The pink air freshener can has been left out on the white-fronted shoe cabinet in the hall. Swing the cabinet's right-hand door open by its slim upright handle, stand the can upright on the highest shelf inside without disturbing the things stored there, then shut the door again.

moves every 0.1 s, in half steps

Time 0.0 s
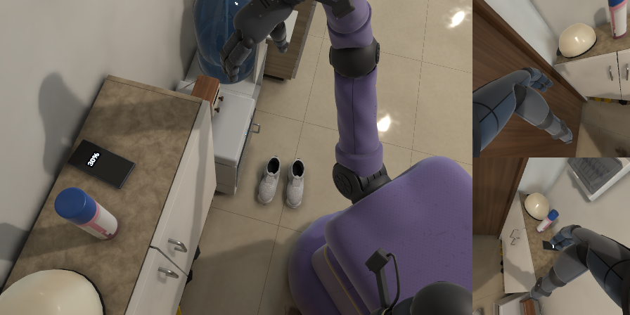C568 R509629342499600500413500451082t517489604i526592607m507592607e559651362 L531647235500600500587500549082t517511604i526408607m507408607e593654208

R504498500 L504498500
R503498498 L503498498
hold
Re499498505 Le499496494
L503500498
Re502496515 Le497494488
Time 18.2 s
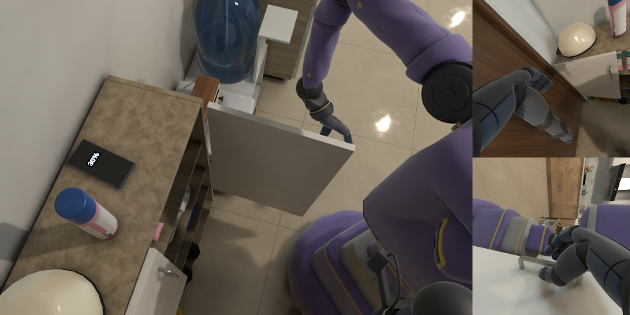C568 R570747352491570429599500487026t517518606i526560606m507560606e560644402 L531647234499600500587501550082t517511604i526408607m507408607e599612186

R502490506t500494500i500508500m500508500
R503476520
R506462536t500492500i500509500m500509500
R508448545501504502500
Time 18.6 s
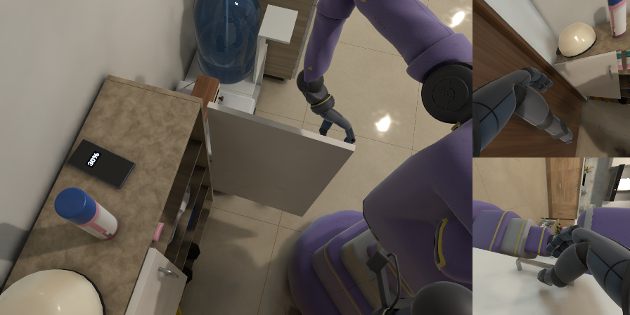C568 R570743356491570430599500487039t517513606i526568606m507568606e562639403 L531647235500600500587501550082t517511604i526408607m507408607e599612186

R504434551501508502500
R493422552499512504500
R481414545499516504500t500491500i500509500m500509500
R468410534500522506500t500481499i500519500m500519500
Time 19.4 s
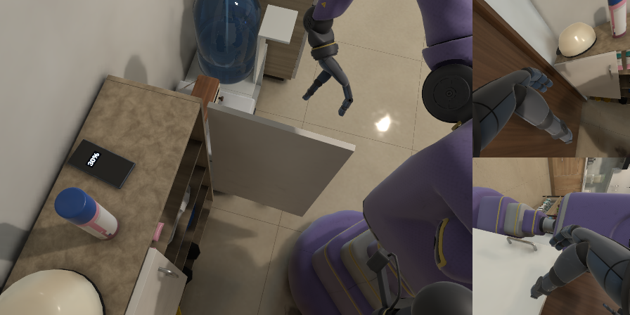C568 R556708369464568436590508458082t517491605i526589606m507589606e581608404 L531647234499600500587501550082t517511604i526408607m507408607e599612186

R427432476495532512500
R426438471497532513500
R423444463495532514500
R424450457495534514500
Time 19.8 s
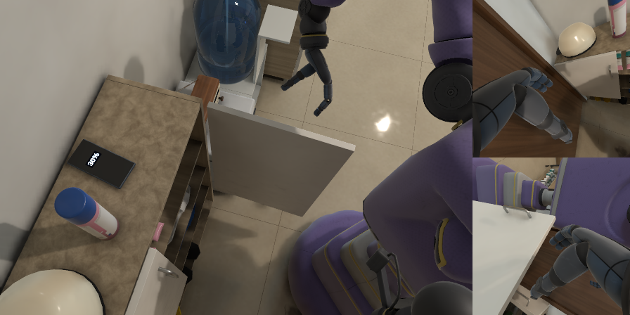C568 R538694363444562445577515438082t517491605i526590606m507590606e587603402 L531647234499600500587501550082t517511604i526408607m507408607e599612186

R422454451495534514500
R423458447494532516500
R424464442494532516500
R425468438496534516500
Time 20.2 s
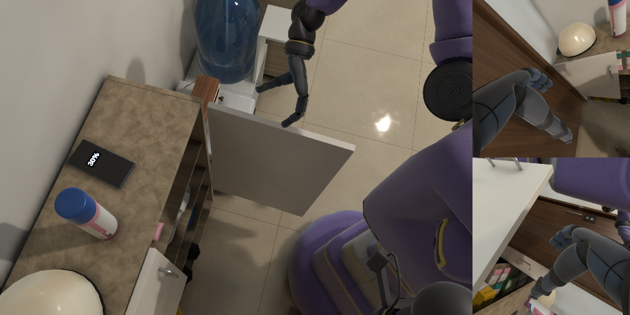C568 R520685352425553460557519420082t517491605i526590606m507590606e588605404 L531647234499600500587501550082t517511604i526408607m507408607e599612186

R426472433494534516500
R427476431494532516500
R428480428496530516500
R432484427497530518500
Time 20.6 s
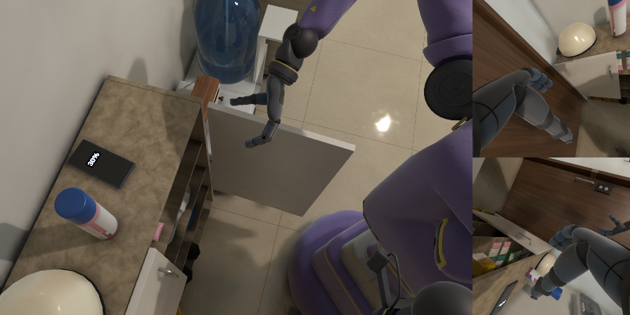C568 R504680340413544476536521409082t517491605i526590606m507590606e581615406 L531647235499600500587501550082t517511604i526408607m507408607e599612186

R436488426497530518500
R438490424496528516500
R436492420496528516500
R435492416497530518500
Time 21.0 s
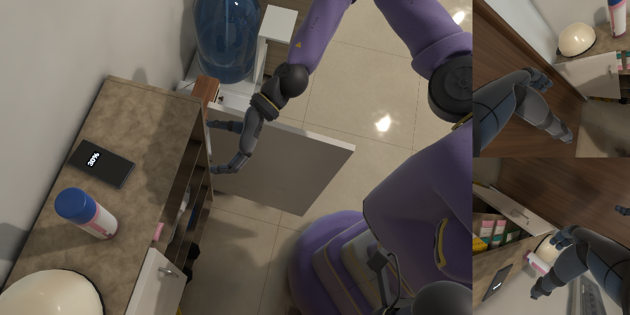C568 R487677322405532497509520402082t517491605i526590606m507590606e564635404 L531647235499600499587501550082t517511604i526408607m507408607e599612186

R436492412497530518500
R438494411497530518500
R440496409497530519500
R440498409497532519500
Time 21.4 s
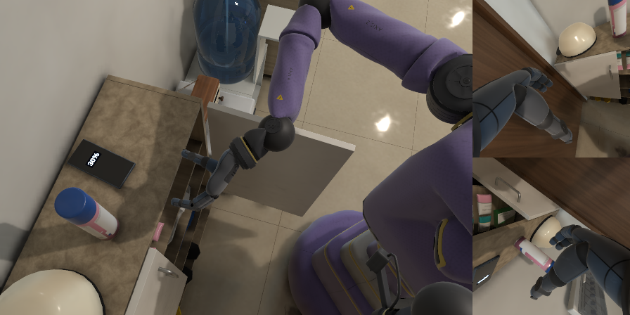C568 R472676304404520519484516403082t517491605i526590606m507590606e542650387 L531647234499600499587501550082t517511604i526408607m507408607e599612186

R439500407497532518500
R439500407497532518500
R440500411497532518500
R442500418497532518500e464530363
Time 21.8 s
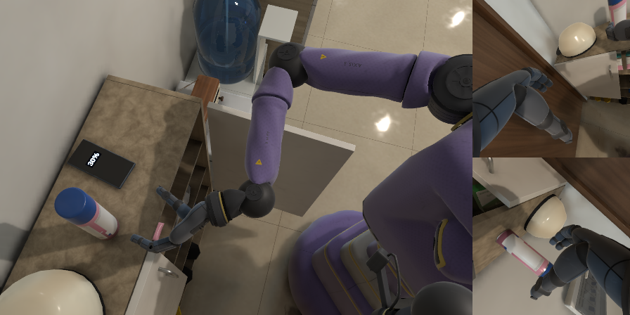C568 R458676286410510542459509409082t517491605i526590606m507590606e528662359 L531647234499600499587501550082t517511604i526408607m507408607e599611186

R445500430498530517500e477520370
R451498449500528516500
R461498471499522513500
R474498488498516509500
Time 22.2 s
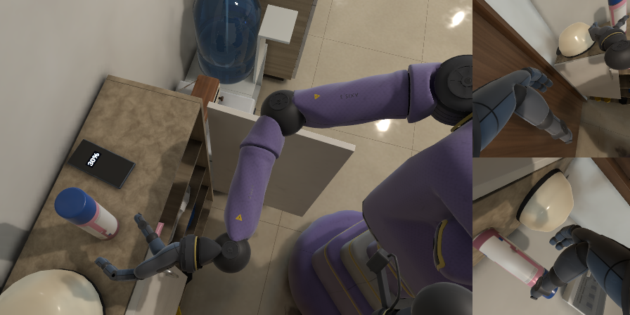C568 R447676276420502560440502420082t517491605i526590606m507590606e525666336 L531647234499600500587501550082t517511604i526408607m507408607e599612186

R485498500500510506500
hold
hold
R502498499
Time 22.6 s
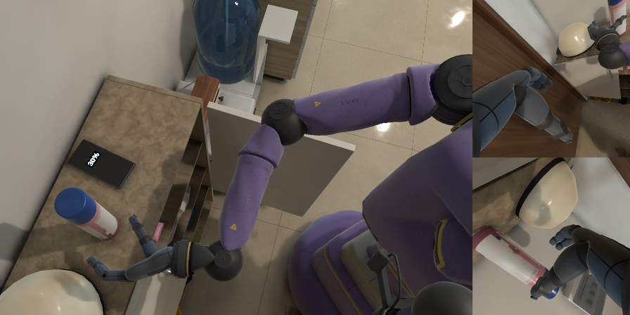C568 R445676276423500564436500423082t517491605i526590606m507590606e525666332 L531647234499600500587501550082t517511604i526408607m507408607e599612186

hold
hold
R491496511
R475498523
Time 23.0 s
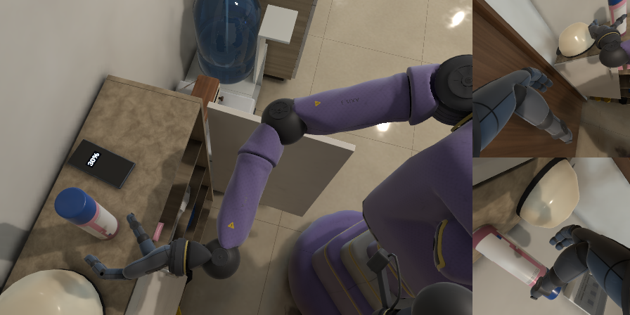C568 R443677277423500564436500423082t517491605i526590606m507590606e525666332 L531647234499600500587501550082t517511604i526408607m507408607e599612186

R465498532
R460496534
R458496534
R460496536t500505501i500495500m500495500
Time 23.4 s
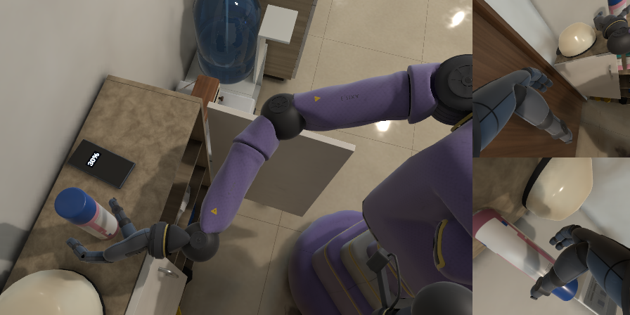C568 R433677285423500564436500423082t517491605i526590606m507590606e525665334 L531647234499600500587501550082t517511604i526408607m507408607e599612186

R469496529t500511503i500493501m500496501
R479496520t500504500i500496500m500496500
R491496511t500512502i500492501m500496501
Rt500498500i500500499m500501500
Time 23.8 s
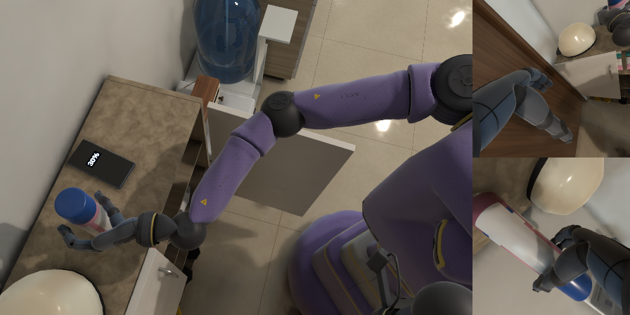C568 R428677289423500563437500423067t517501607i526583607m507583607e525664335 L531647234499600500587501550082t517511604i526408607m507408607e599612186

Rt500497499m500501500
Rt500494498i500497499m500497499
Rt500496499
Ri500495500m500495500
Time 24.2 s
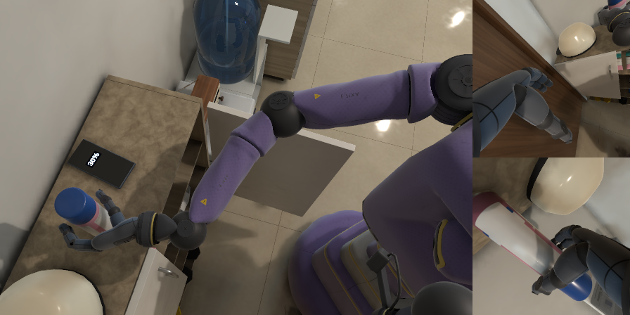C568 R428677289423500563437500423070t517495606i526581606m507581606e525664335 L531647234499600500587501550082t517511604i526408607m507408607e599612186

Ri500494500m500494500
Ri500494500m500494500
Ri500495500m500495500
Ri500495500m500495500
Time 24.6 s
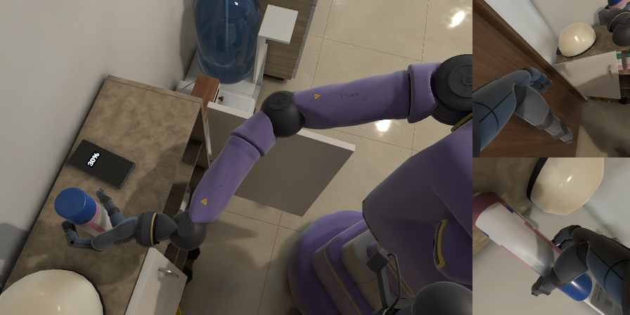C568 R428677289423500563437500423064t517494606i526575606m507575606e525664335 L531647234499600500587501550082t517511604i526408607m507408607e599612186

Ri500495500m500495500
Ri500495500m500495500
Ri500495500m500495500
Ri500501500m500495500
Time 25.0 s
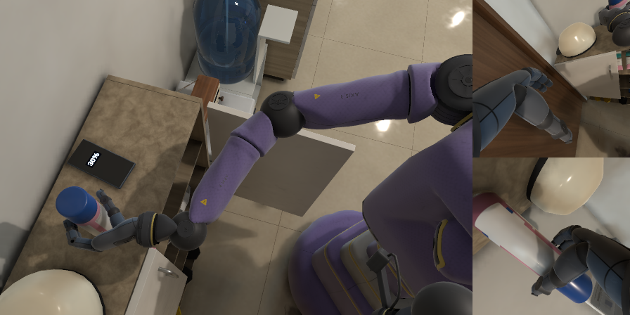C568 R428677289423500563437500423059t517494606i526570606m507570606e525664335 L531647234499600500587501550082t517511604i526408607m507408607e599612186

Ri500502500m500495500
Rm500495500
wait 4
Rm500498500
Rt500509502i500494499m500497500
Rt500523502i500486497m500492499
Rt501535499i500477493m500487497
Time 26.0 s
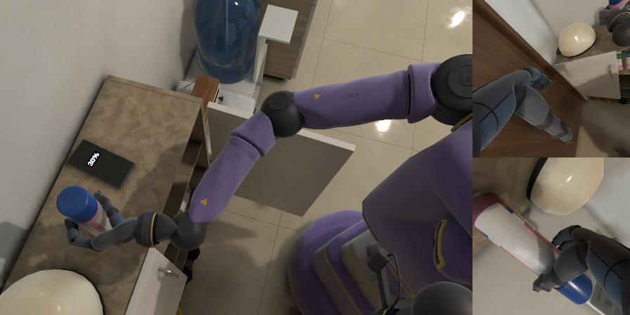C568 R428677289423500563437500423053t517499607i526568607m507568607e525664335 L531647234499600500587501550082t517511604i526408607m507408607e599612186

Rt501536497i500476491m500487496
Rt502533496i500474490m500484496
hold
hold
Rt502531497
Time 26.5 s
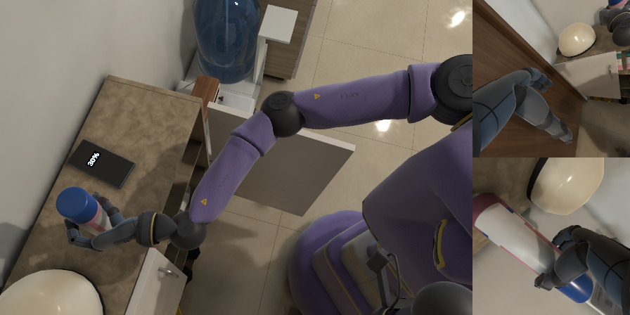C568 R428677289423500564436500423048t517504607i526567607m507567607e525664335 L531647234499600500587501550082t517511604i526408607m507408607e599612186

hold
hold
hold
R506496498
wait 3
R508484498
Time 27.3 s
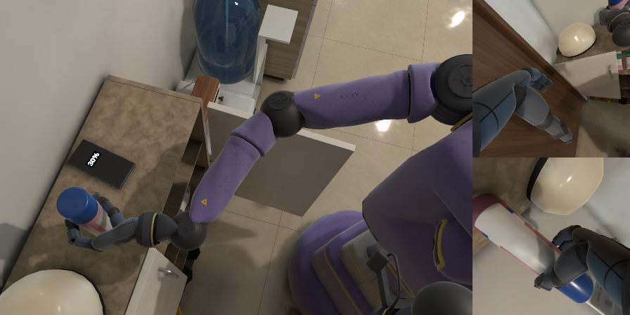C568 R429677289423500563437500423048t517504607i526567607m507567607e525664335 L531647234499600500587501550082t517511604i526408607m507408607e599612186

R512472497
R513462496e495482504
R512464499
R508476500
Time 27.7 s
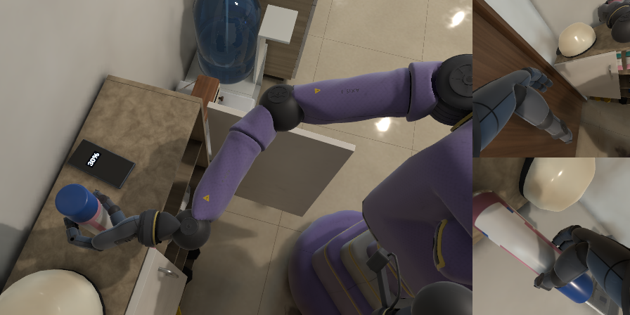C568 R430671288423500563437500423048t517504607i526567607m507567607e524661337 L531647235499600500587501550082t517511604i526408607m507408607e599612186

hold
hold
R506484513502494499500
R510470530502484499500
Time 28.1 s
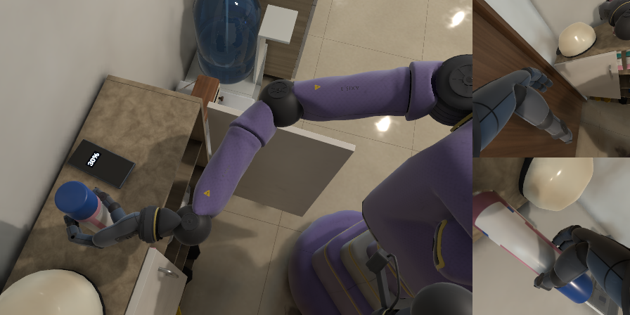C568 R431669290421499561439501421048t517504607i526567607m507567607e524661340 L531647234500600500587501550082t517511604i526408607m507408607e599612186

R516456552502476499500
R530450562503470495500
R556454559503474487500
R582466550502482479500
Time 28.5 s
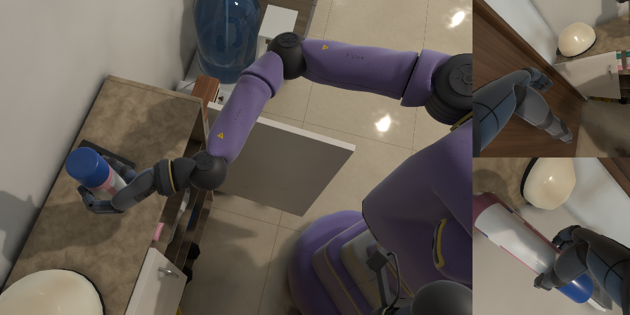C568 R437661301411503546454505411048t517504607i526567607m507567607e528655363 L531647235500600499587501550082t517511604i526408607m507408607e599612186

R597494529501494473500e527470569
R603520511500508471500e516486535
R598542500501518473500e504504505
R591556498500526477500e494514487
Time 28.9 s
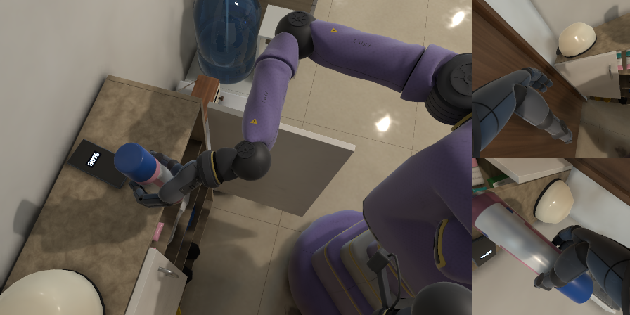C568 R461667305416522550452515413048t517504607i526567607m507567607e532651373 L531647234500600500587501550082t517511604i526408607m507408607e599612186

R583568500502530483500
R573576503501532487500
R564584507502532493500
R555592512503532497500
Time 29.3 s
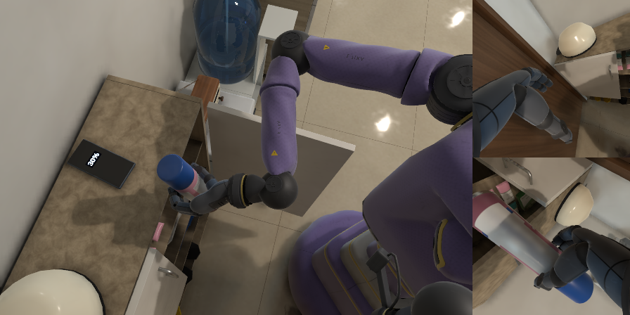C568 R476686307432527568435520427048t517504607i526567607m507567607e531658367 L531647235499600500587501550082t517511604i526408607m507408607e599612186

R542596517503532503500
R532598524505532509500e504552464
R521598532508532514500e507550465
R512598536509530516500e511554464
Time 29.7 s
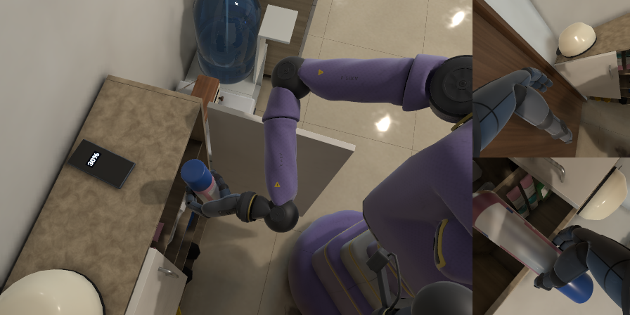C568 R481708314449519584418517446048t517504607i526567607m507567607e532670360 L531647235499600500587501550082t517511604i526408607m507408607e599611186

R504600538507526519500e515556465
R499596542508526523500
R495584541508524523500
R494574537507518519500
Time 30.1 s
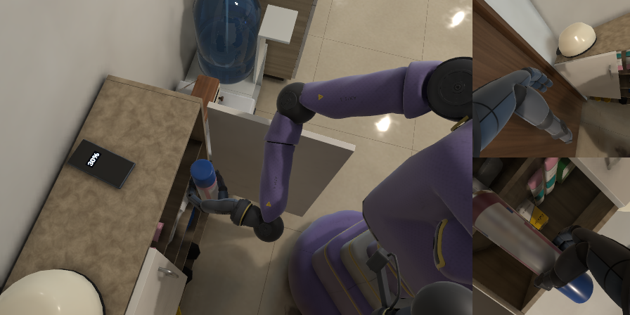C568 R480729323463506593407505463048t517504607i526567607m507567607e536682352 L531647234499600500587501550082t517511604i526408607m507408607e599612186

R495552528506512515500
R498532517505508509500
R500514508501504504500
hold
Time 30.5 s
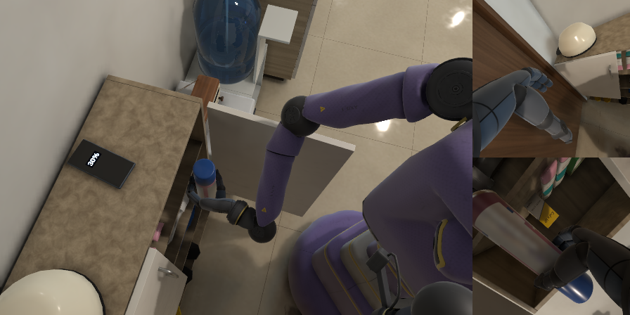C568 R480736327468502595405500468048t517504607i526567607m507567607e539688347 L531647234499600500587501550082t517511604i526408607m507408607e599612186

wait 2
Rt500531497i500474491m500485496
hold
R499494498
hold
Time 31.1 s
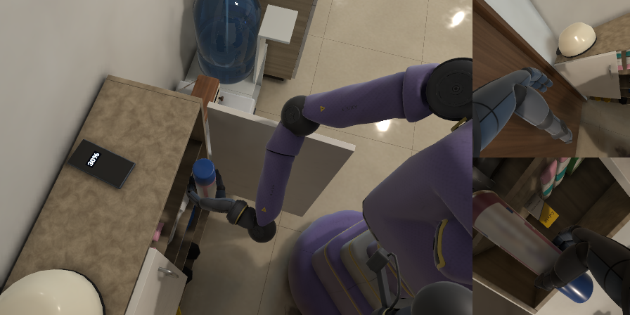C568 R480736327468502595405500468048t517504607i526567607m507567607e539688347 L531647234499600500587501550082t517511604i526408607m507408607e599612186

R502496499
hold
hold
R491494511
R475494523
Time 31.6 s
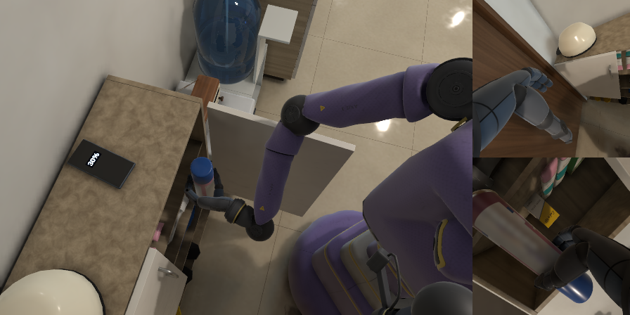C568 R477735328468502595405500468048t517504607i526567607m507567607e539688348 L531647234499600500587501550082t517511604i526408607m507408607e599612186

R467494530
R463496533
R461496533
R464494535e492488500
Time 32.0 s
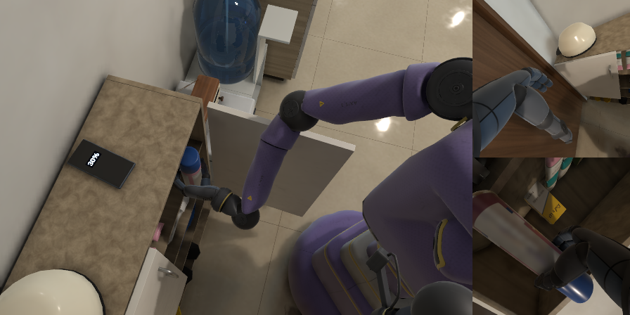C568 R470735335468502595405500468048t517504607i526567607m507567607e538686350 L531647235499600500587501550082t517511604i526408607m507408607e599612186

R464494535e491488498
R461494533e493496496
R463496533e495498495
R463496533
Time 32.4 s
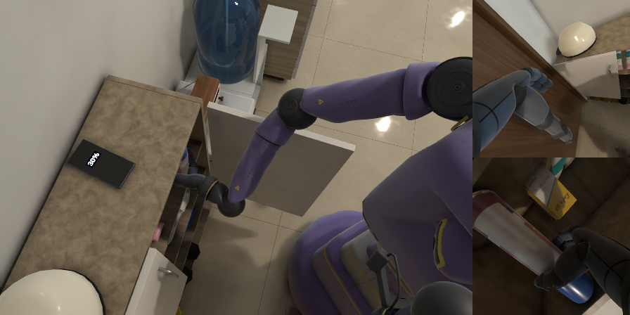C568 R460735344468502595405500468048t517504607i526567607m507567607e537684350 L531647235500600500587501550082t517511604i526408607m507408607e599612186

R467494530
R473494524
R487498512
R499502502
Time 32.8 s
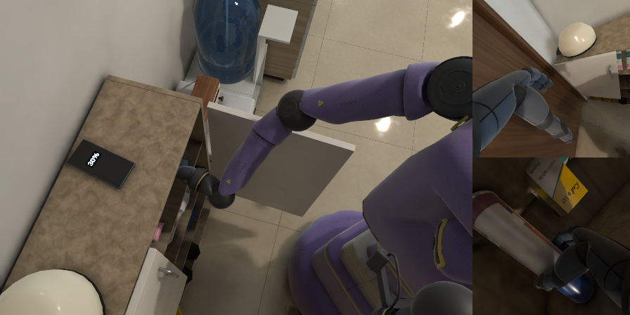C568 R455736348468502595405500468048t517504607i526567607m507567607e536684348 L531647235499600500587501550082t517511604i526408607m507408607e599611186

R504502499
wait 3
Rt500516500i500487497m500492499
Rt500499500i500499500m500499500
Rt500498500i500502500m500502500
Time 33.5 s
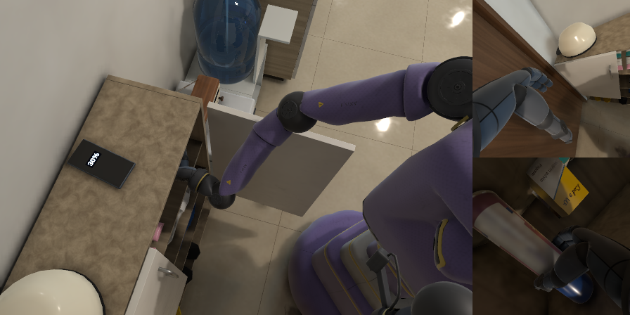C568 R455737348468502595405500468051t517501606i526568607m507568607e536684348 L531647234499600500587501550082t517511604i526408607m507408607e599611186

Rt500497501i500504500m500504500
Rt500492499i500517500m500517500
Rt500489498i500524499m500524499
Rt500490497i500519499m500518499
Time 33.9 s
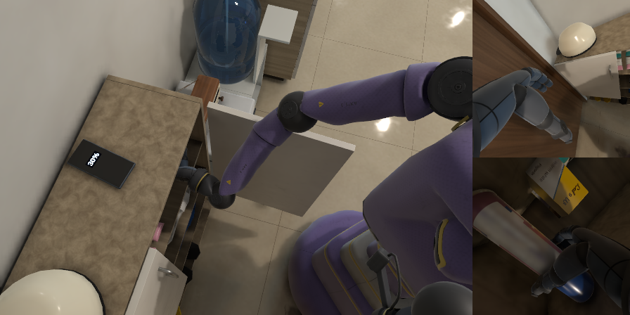C568 R455736348468502595405500468073t517494606i526582607m507582607e536684348 L531647234499600500587501550082t517511604i526408607m507408607e599611186

Ri500508499m500507499
Rt500498499i500499500
Rt500502500i500498500
R508496490t500501500i500502500m500502500
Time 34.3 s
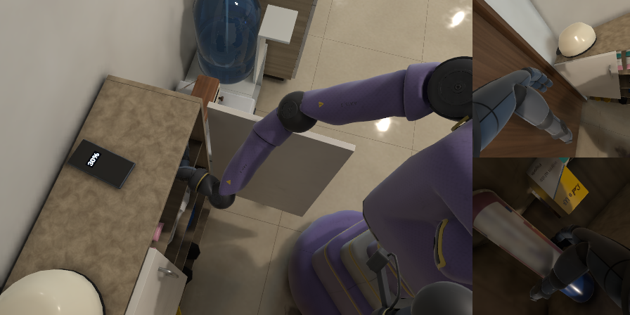C568 R455736348468502595405500468082t517490604i526590606m507590606e536684348 L531647235499600500587501550082t517511604i526408607m507408607e599611186

R517496472
R525496456t500499500
R530496444
R532494443499498498500
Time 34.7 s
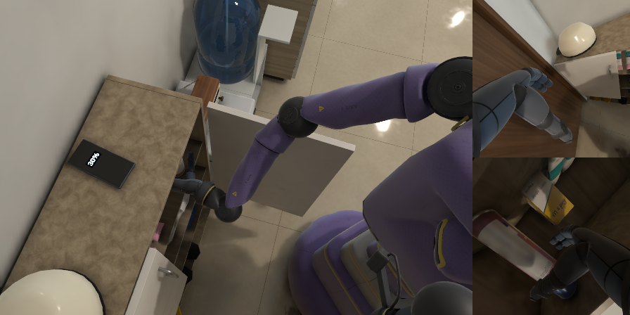C568 R460736338468502595405501468082t517489604i526592606m507592606e537685345 L531647234500600500587501550082t517511604i526408607m507408607e599611186

R535490447496494493500
R537482454492488488500
R539470469491480482500e490468553
R540462481490476478500t500517501i500487500m500487500
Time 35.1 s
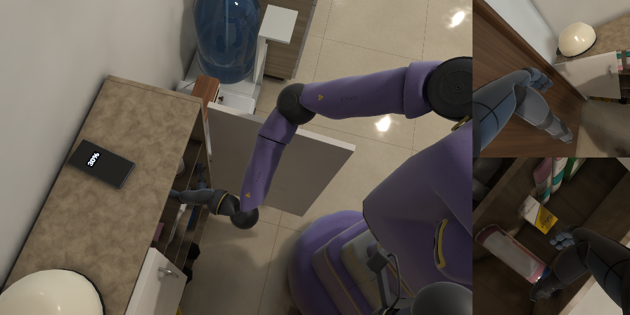C568 R467732329457512590410509456082t517489604i526592606m507592606e536682352 L531647234499600500587501550082t517511604i526408607m507408607e599611186

R540456489488476478500
R541454497488476478500t500515501i500488500m500488500
R538452504488474478500t500512500i500488500m500488500
R538450510488472480500t500507500i500488500m500488500
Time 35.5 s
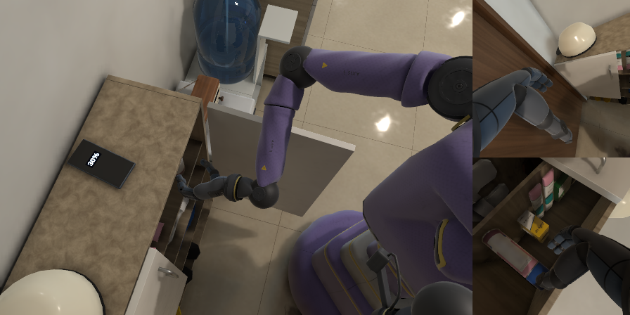C568 R475723328444528578423518438051t517509606i526575607m507575607e537672369 L531647235500600500587501550082t517511604i526408607m507408607e599611186

R541450514488472480500t500507500i500488500m500488500
R542452516488472480500t500505500i500495500m500495500
R540452518488472480500i500496500m500496500
R541452522489472482500t500499500i500499500m500499500
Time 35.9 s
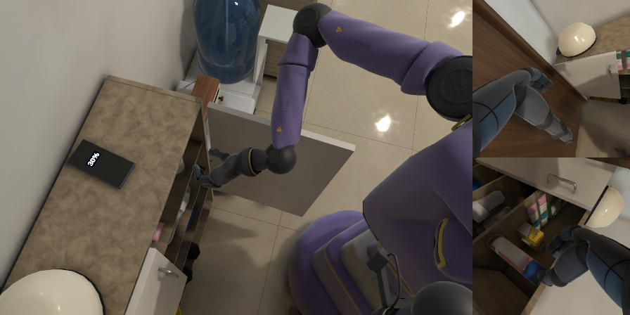C568 R483715331435542563439521423038t517514606i526567607m507567607e543658385 L531647235500600500587501550082t517511604i526408607m507408607e599611186

R544452525489472482500t500506499i500493499m500496499
R545454527489470484500t500501500i500498500m500498500
R545456529489470484500t500509499i500493499m500496500
R545458529489470484500t500499500i500501500m500501500
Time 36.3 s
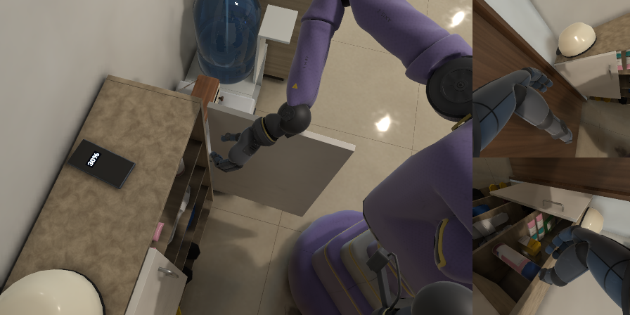C568 R492706336428555544461521410031t517517605i526563606m507563606e556643399 L531647235500600500587501550082t517511604i526408607m507408607e599612186

R546458531488468487500
R548462532488468487500
R551466534490468486500
R549468534491468488500
